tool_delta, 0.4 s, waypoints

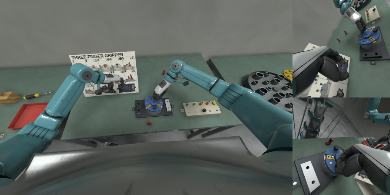R 87 546 341, 1 100 1, -86 1 -51, 13, tips 13 32 125, 24 60 124, 6 60 125. L -173 479 357, 0 100 0, -71 0 -70, 30, tips 15 -24 124, 24 -70 125, 6 -69 125. Base. Camera 650, 0 85 53, 100 0 0

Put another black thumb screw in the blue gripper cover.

R500502501499501602487t504520493i498492497m500493497 L500500500t500500500i500500500m500499500 B500500500
